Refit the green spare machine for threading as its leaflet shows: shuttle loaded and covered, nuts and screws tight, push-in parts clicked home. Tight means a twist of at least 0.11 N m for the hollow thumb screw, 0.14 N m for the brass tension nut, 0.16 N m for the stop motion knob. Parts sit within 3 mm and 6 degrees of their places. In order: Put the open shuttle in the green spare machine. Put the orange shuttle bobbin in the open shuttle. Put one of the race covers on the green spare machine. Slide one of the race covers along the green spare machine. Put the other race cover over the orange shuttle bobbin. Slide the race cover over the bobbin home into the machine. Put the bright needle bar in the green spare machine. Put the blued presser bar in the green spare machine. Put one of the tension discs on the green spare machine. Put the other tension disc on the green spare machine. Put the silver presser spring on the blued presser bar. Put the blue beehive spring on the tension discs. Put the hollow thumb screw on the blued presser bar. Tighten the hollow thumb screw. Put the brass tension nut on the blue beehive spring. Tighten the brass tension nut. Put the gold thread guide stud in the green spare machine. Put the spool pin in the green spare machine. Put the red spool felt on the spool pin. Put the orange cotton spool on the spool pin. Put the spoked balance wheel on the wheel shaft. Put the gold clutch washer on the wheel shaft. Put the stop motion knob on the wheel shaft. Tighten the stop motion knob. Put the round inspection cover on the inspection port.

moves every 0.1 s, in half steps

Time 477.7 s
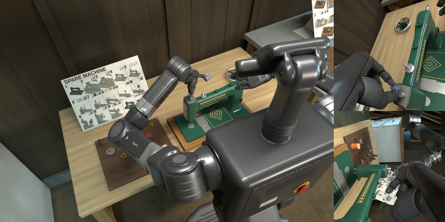C548 R562691449446568549422481440010t515529624i515564625m506543575r490540566l478539559e664677396 L509689446499600499460499408002t515467625i516443626m506456569r490459562l479460556e447672375

L547494519i500502499m500500502r500501502
L541496518t501496499i501503499l500500501
L529502514t501494499i501505499
L521508513t501492498i501507498m500500498r500499498l500500499
L517508511i501508498m500500497r500500497l500500498
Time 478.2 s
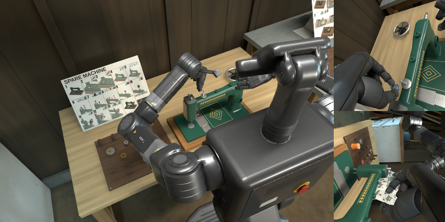C548 R562691449446568549422481440010t515529624i515564625m506543575r490540566l478539559e664677396 L519690451499600499460499408001t516466624i516443626m506456570r490459563l479460557e454672381

L517508509t501494499i501507498m500500497r500500497
L517508509t500496499i501505499m500500498r500499498l500499498
L512506507i500504499r500499499
L506502502t500497499i500503499m500500501r500500501l500500501
Lm500500502
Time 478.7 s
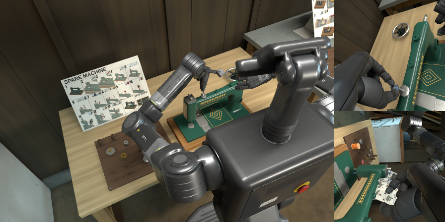C548 R562690449446568549422481440010t515529624i515564625m506543575r490540566l478539559e664677396 L523691453499600500460499408002t515466625i516443626m506456568r490459560l479460555e458672383

Lt500498499i500503499m500501503r500501502l500501502
Li500502499r500500502
Lm500500502r500500502l500500502
L500498498
Lt501494499i501505499
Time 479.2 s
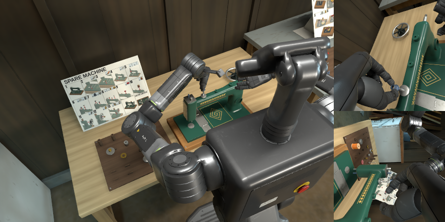C548 R562690449446568549422481440010t515529624i515564625m506543575r490540566l478539559e664677396 L523691453499600500460500408002t515467624i516443626m507456571r490459563l479460558e458673383

Lt500492498i501507498m500500498r500500498l500500498
Lt500492498i501508497m500500497r500500497
L498500498t500494499i501507498m500500497
L498502498t501495499i501505498m500500497r500499498l501499498
L500504500
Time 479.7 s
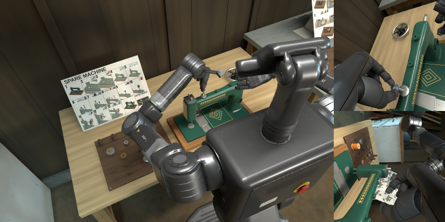C548 R562690449446568549422481440010t515529624i515564625m506543575r490540566l478539559e664677396 L523692453499600500460500408001t515466625i516444626m507456568r490459560l479460555e458673383

L500504500t501496499i501504499m500500499
L500504498i500503499m500500501r500500501l500500501
L498504498m500500502l500501501
L498504496t500497499r500501502
Lm500500502l500501501
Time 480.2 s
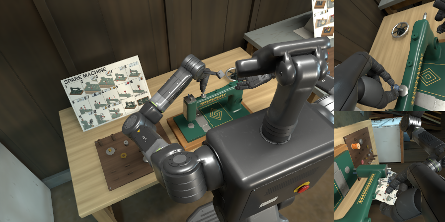C548 R562691449446568549422481440010t515529624i515564625m506543575r490540566l478539559e664677396 L523694453499600500460499408001t515466625i516443626m507456569r490459562l479460556e458674382

L500502498
L500502500t501495499i501504499
L498502498t501494499i501505499
L498502498t501494498i501506498m500500499r500499499l500499499
L498504496m500500498
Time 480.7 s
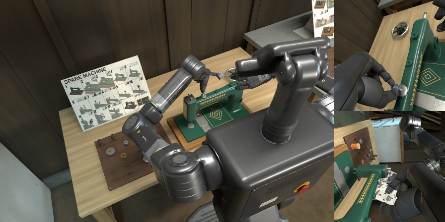C548 R562690449446568549422481440010t515529624i515564625m506543575r490540566l478539559e664677396 L523695454499600500460500408001t516466624i516443626m507456570r490459562l479460556e458674382

L500504496t500496499i500505499
L500506496
L500506498t500493498i501507498
L500506498t500494498i501506498m500500499r499500499l500500499
L498506498t501496499i501504499
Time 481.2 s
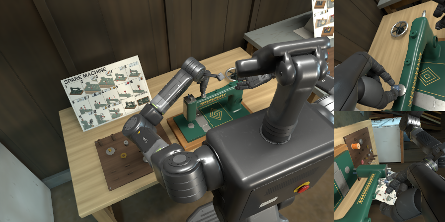C548 R562690449446568549422481440010t515529624i515564625m506543575r490540566l478539559e664677396 L523697454499600500460500408001t515466624i516444626m507456568r490459561l478460555e458675382

L498508496t501497499m500500501l501500500
L498508496i500503499r500500501l501501501
L500506496t500498500i500503499m500500503r500501502l501501502
L500508498r500501502
L498508498m500500502r500501502l500500502
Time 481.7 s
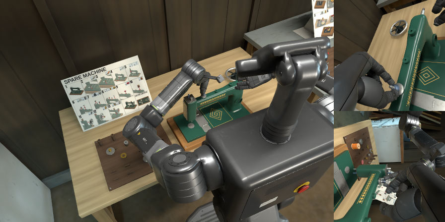C548 R562690449446568549422481440010t515529624i515564625m506543575r490540566l478539559e664677396 L523699453499600500460499408002t515467625i516443626m507456570r490460562l479461556e458676381

Lt500498499i500502499m500500502r500500502
L498500498
Ll500500501
Lt500497499i501503499
Lt500493498i501506498m500500499r500500499l500500499
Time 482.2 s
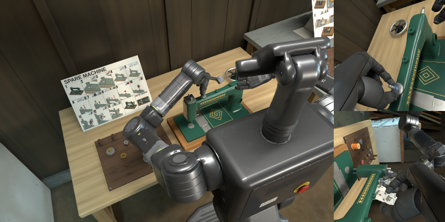C548 R562690449446568549422481440010t515529624i515564625m506543575r490540566l478539559e664677396 L523700454499600500460500408002t515467624i516443626m507456572r490459564l479461558e458677381

Lt500491498i501508498m500500497r500500497l500500498
hold
L500496496t501492498m500500497r500500497l501499498
Lt501494499i501507498m500500497r500500497l501499498
Lt501496499i501505498r500499498
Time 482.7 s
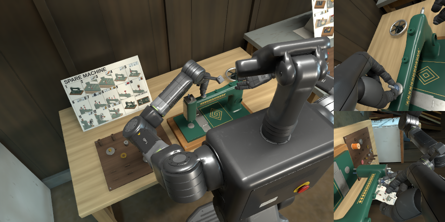C548 R562690449446568549422481440010t515529624i515564625m506543575r490540566l478539559e664677396 L523700453499600500460500408001t515465624i516444626m507456568r490459560l479460555e458677381

Lt501497499i501504498l500500499
Lt501497499i501503499m500500501r500500501l500500501
Lt500498499i500502499
Lt500499500i500501500m500500501l501500500
Lt500501500i499500500m500500499r500500499l500500499
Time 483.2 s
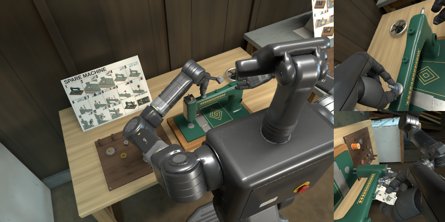C548 R562690449446568549422481440010t515529624i515564625m506543575r490540566l478539559e664677396 L523699453499600500460500408002t515467625i516443626m507456568r490459561l479460555e458677381

Lt500501500i500499500
Lt500502500i500498500
Lt500503500i500498500
Lt500505500i499493500m500500501r500500501l501500501
L498498498t500510500i499489500m500501503r500500502l501501502
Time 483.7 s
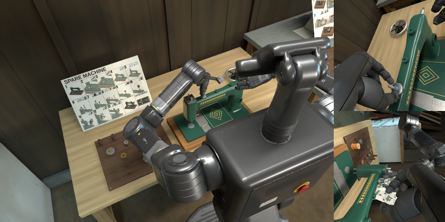C548 R562690449446568549422481440010t515529624i515564625m506543575r490540566l478539559e664677396 L523699453499600500460500408009t515471625i515438626m507456568r490459560l479460555e458677381

Lt500507500m500502504l500501504
Lt500504500m500501504r500500502l500501504
Lr500500502l500500502
Lm499500502r500500502l500500502
Lm499499502r500500502
Lr500500502
L498492496r500500502
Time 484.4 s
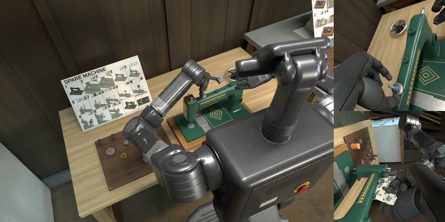C548 R562690449446568549422481440010t515529624i515564625m506543575r490540566l478539559e664677396 L523699453499600500460500408018t515477625i515430626m506457573r490459564l478461560e458677381

L498464496l501500500
L500438496m500500501
L500450496
L500478496
hold
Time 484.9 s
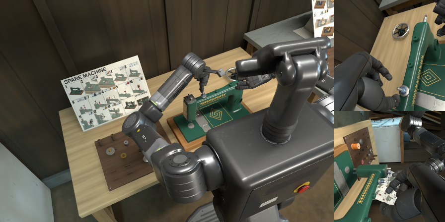C548 R562690449446568549422481440010t515529624i515564625m506543575r490540566l478539559e664677396 L523691453499600500460500408018t515477625i515430626m506457574r490459566l479461560e458673383

hold
L463484484500506500500e467490484
L428474468500510500500e438488465
L410484465502512498500e431496450
L412504467500512498500
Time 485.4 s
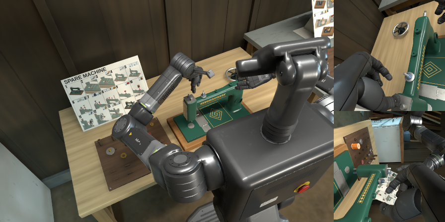C548 R562691449446568549422481440010t515529624i515564625m506543575r490540566l478539559e664677396 L512688449500600500455500411018t515477625i515430626m506457574r490459566l479461560e448671377

L416512471500512500500
L420512472500512500500
L418508474500512500500
L414512475498510500500
L416528475498508500500
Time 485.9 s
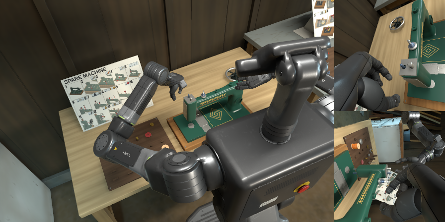C548 R562690449446568549422481440010t515529624i515564625m506543575r490540566l478539559e664677395 L490691442500600500446500416018t515477625i515430626m506457574r490459566l479461560e435672362

L418548474500506500500
L419558476500504500500
L419558478
L417556481500502500500
L415558481500504500500
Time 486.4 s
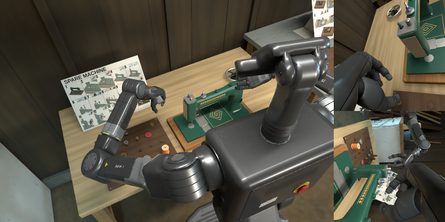C548 R562690449446568549422481440010t515529624i515564625m506543575r490540566l478539559e664677395 L469705436500600500443500418018t515477625i515430626m506457574r490459566l479461560e429676346

L417558479500504500500
L419560476500504500500
L417560477
L417560477500502500500
L417560479500504500500
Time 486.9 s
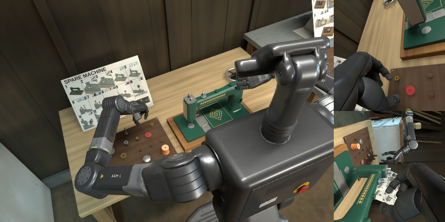C548 R562690449446568549422481440010t515529624i515564625m506543575r490540566l478539559e664677395 L450719431500600500441500419018t515477625i515430626m506457574r490459566l479461560e426677336

L417562479
L419560478500504502500
L423558478
L445552487
L470544496
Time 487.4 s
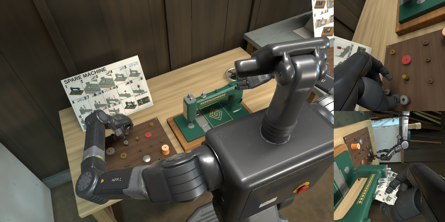C548 R562690449446568550422482440010t515529624i515564625m506543575r490540566l478539559e664677395 L428737426500600500438500421018t515477625i515430626m506457574r490459566l479461560e427680333

L486540499
L490540499
L490542499
L488538499
L492524498
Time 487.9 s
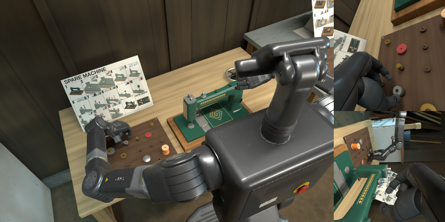C548 R562690449446568549422482440010t515529624i515564625m506543575r490540566l478539559e664677395 L425747426500600500438500421018t515477625i515430626m506457574r490459566l479461560e430684336

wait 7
L500498500
hold
hold
L500498500
Lt500504501i500495501
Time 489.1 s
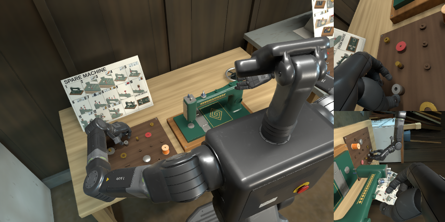C548 R562690449446568549422482440010t515529624i515564625m506543575r490540566l478539559e664677395 L424749426500600500438500421018t515477625i515430626m506457574r490459566l479461560e430684337

Lt500514502i499483501
Lt500526500i500472499
Lt500529498i500472497
Lt501523497i501481497
hold
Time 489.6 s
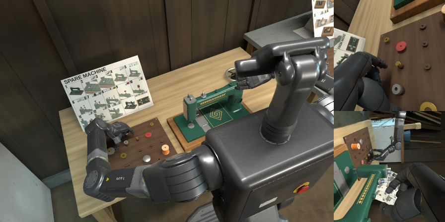C548 R562690449446568549422482440010t515529624i515564625m506543575r490540566l478539559e664677395 L424749426500600500438500421066t515508624i515397624m506457574r490459566l479461560e430684337

hold
hold
L498504500502494498500t500498501i500503501
L496510500504486498500t500492501i500508501e497502488
L496514498504480498500t500487501i500512501
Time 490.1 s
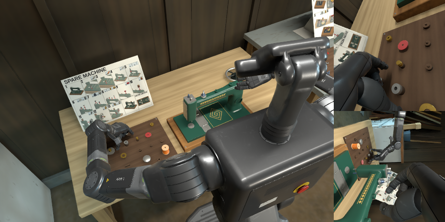C548 R562690449446568549422481440010t515529624i515564625m506543575r490540566l478539559e664677395 L424750426501600501443502418064t515509624i515402626m506457574r490459566l479461560e430685336

L496514498504482498500t500487501i500510500
L500510498502488498500
L500504500i500507491
L500506500t500499497i500511483
L500514500t500495493i501511483
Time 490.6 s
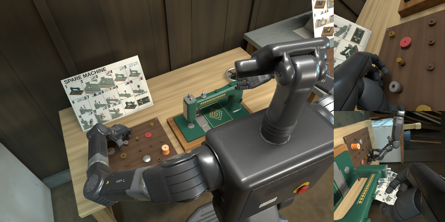C548 R562690449446568549422482440010t515529624i515564625m506543575r490540566l478539559e664677395 L423753426502600503450503414042t516496624i516420614m506457574r490459566l479461560e430686334

L500518500t500490487i501509490
L500518498t500489484i500503497
L500516498t500490487i500504499
L502516500t500492495i500501500
L502510500t499499502i501506499m500500499l500500499
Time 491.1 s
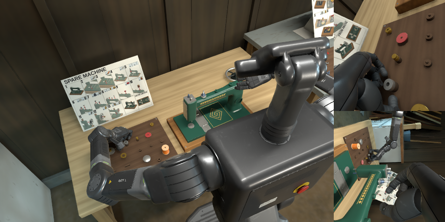C548 R562690449446568549422482440010t515529624i515564625m506543575r490540566l478539559e664677395 L424758426502600503450503414024t516480607i516426608m506457574r490459566l479461560e432688335

Lt500499499i500502500m500499500l500501500
Lt500499498i500502499l500501500
Lt501492496i501506498m500500498r500500498l500500499
Lt501499499i500500501m500501500r500500501l500499500
Lt501499499i500501500r500500501
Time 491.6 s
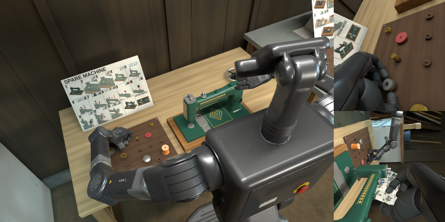C548 R562690449446568549422482440010t515529624i515564625m506543575r490540566l478539559e664677395 L424758426502600503450503414018t516477606i517431607m506457573r490460565l479461559e432688335

Lt501500501i500501502m500500501l500500501
Lt501493501i501508501
Lt500489501i501511501
Lt501489500i501506500
Lt500493500i500502499
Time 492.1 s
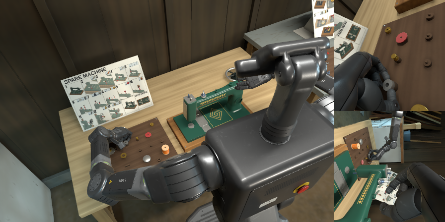C548 R562690449446568549422482440010t515529624i515564625m506543575r490540566l478539559e664677395 L424758426501600503450503414008t517470608i518437609m506457574r490459566l478461560e432688335

Lt500503498i501503497r500500499l500500499
Lt500501497i501507496m500500497r500500497l501500497
hold
Lt501497498i501506498m500500497r500500497l501499497
Lm500500497r500500497l501499497
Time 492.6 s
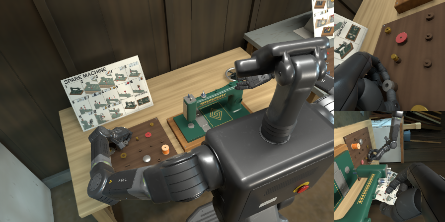C548 R562690449446568549422481440010t515529624i515564625m506543575r490540566l478539559e664677395 L424758426502600503450503414009t517471606i518439608m506457571r490460563l479461557e433688335

Lt500497499m500500497
Lm500500497r500500497l500500498
Lm500500497r500500497l500500498
hold
Lt500499499m500500497r500499497l500499498
hold
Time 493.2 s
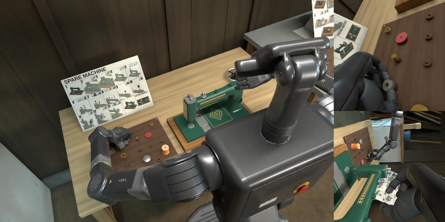C548 R562690449446568549422482440010t515529624i515564625m506543575r490540566l478539559e664677395 L424758426502600503450503414008t518470606i518438608m506457566r490460559l479460553e432688335

L500494500
L498490500m500499498r499499499l500499499
L498488500
L500488498
L500488498m500499499r500499499
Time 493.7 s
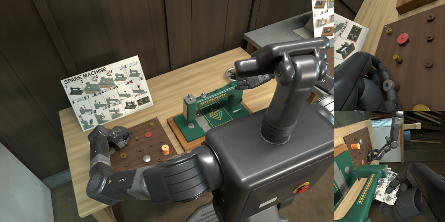C548 R562690449446568549422482440010t515529624i515564625m506543575r490540566l478539559e664677395 L423756426501600503450503414009t518471606i518438608m506456563r490458557l478458551e432687335

L500488498
L500486500
L502484500
L502484500
L502486500
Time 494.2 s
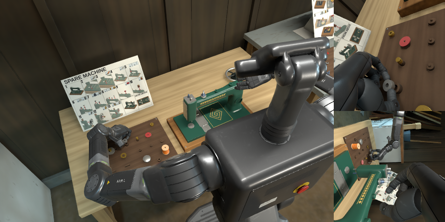C548 R562690449446568549422482440010t515529624i515564625m506543575r490540566l478539559e664677396 L424753426501600503450503414009t518471606i518438608m506455562r490457556l478458551e431686334

L500490500
hold
hold
hold
L502484498
L502468498
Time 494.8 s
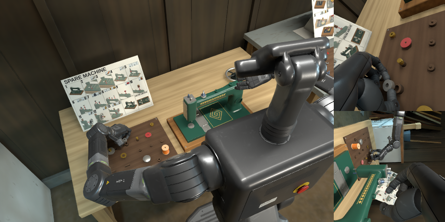C548 R562690449446568549422482440010t515529624i515564625m506543575r490540566l478539559e664677395 L424752426502600503450503414009t518471606i518438608m506455562r490457556l478458551e430686333

L500458498
L500458498
L500462498
L500462498
L510458501500502500500
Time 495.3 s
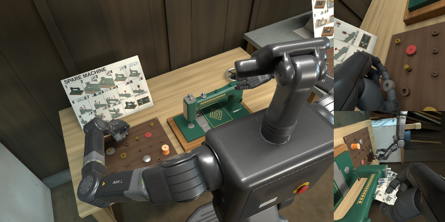C548 R562690449446568549422482440010t515529624i515564625m506543575r490540566l478539559e664677395 L424741426501600503450503414009t518471606i518438608m506455562r490457556l478458551e427682331

L522454505500504502500
L528454506500504502500
L530456506500504502500e490482499
L530456506498504502500e490480503
L528454504498504502500
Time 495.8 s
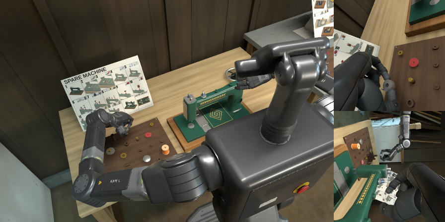C548 R562690449446568549422482440010t515529624i515564625m506543575r490540566l478539559e664677395 L430731427500600503447502415009t518471606i518438608m506455562r490457556l478458551e425678330

L528454504500504500500
L528454506500504500500
L531454508500504502500
L533452510500504502500
L533454508500504502500
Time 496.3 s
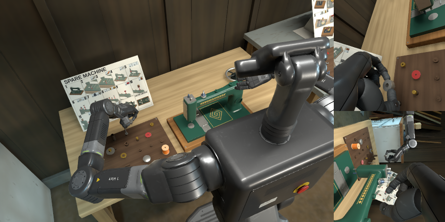C548 R562690449446568549422482440010t515529624i515564625m506543575r490540566l478539559e664677395 L438719429498600502444501417009t518471606i518438608m506455562r490457556l478458551e424675332

L531452508500504502500
L536460508498504502500
L541466512500504502500
L547470511500504502500
L547470511500504500500
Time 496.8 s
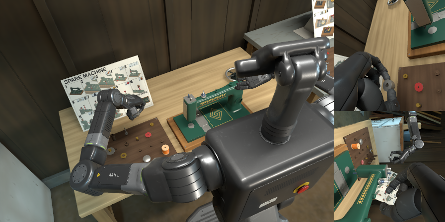C548 R562690449446568549422482440010t515529624i515564625m506543575r490540566l478539559e664677395 L448709432496600502441500419009t518471606i518438608m506455562r490457556l478458551e424673337

L547470509500504500500
L547468509
L547468509500504502500
L545470512
L547470511500504502500
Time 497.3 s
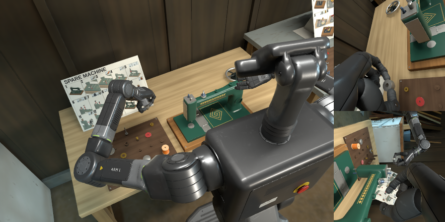C548 R562690449446568549422482440010t515529624i515564625m506543575r490540566l478539559e664677395 L458702435495600502439499421009t518471606i518438608m506455562r490457556l478458551e426672344

L547472509
L547472511500504502500
L549472511
L549470511502504502500
L549472511
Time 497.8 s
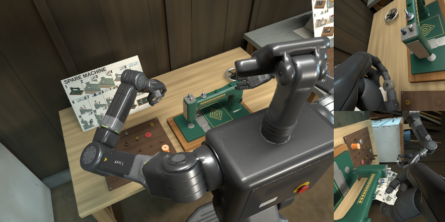C548 R562690449446568549422481440010t515529624i515564625m506543575r490540566l478539559e664677395 L472694439493600503436498423009t518471606i518438608m506455562r490457556l478458551e429671353

L553482513500504500500
L557492515500506500500
L557496515500506500500
L559496515500504500500
L557494515500504500500e524494539
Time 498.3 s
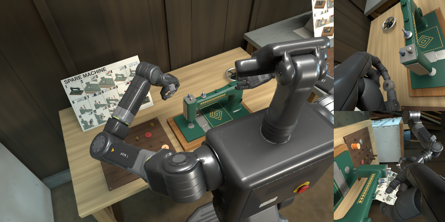C548 R562690449446568549422481440010t515529624i515564625m506543575r490540566l478539559e664677395 L487692443493600503433498426009t518471606i518438608m506455562r490457556l478458551e435671363

L557494515500504502500
L553496513500504502500t499498498
L553496511500506500500
L539500510
L526504507
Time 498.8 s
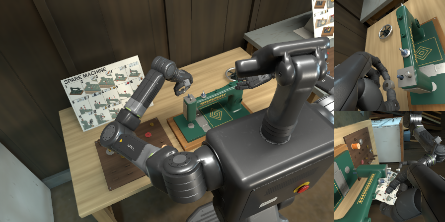C548 R562690449446568549422481440010t515529624i515564625m506543575r490540566l478539559e664677396 L500692447492600503430497429009t517471606i518438608m506455562r490457556l478458551e442670371

L516506505
L516506505
L518506505
L518506505
L510504501
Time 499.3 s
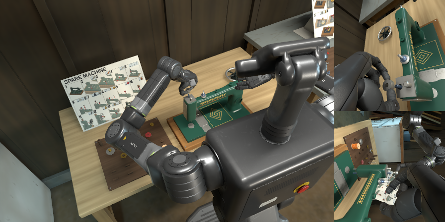C548 R562690449446568549422481440010t515529624i515564625m506543575r490540566l478539559e664677396 L505694449493600503430497428009t517471606i518438608m506455562r490457556l478458551e445671374

hold
hold
hold
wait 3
L498498496
hold
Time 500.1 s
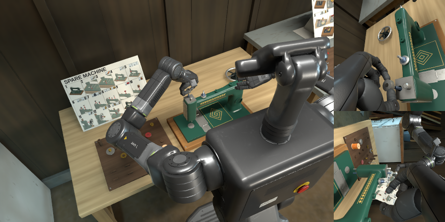C548 R562690449446568549422481440010t515529624i515564625m506543575r490540566l478539559e664677396 L506694449493600503430497428009t517471606i518438608m506455562r490457556l478458551e445672374

hold
hold
L498498498502500500500
L498502498
L498504496504500500500
L498506496504500502500
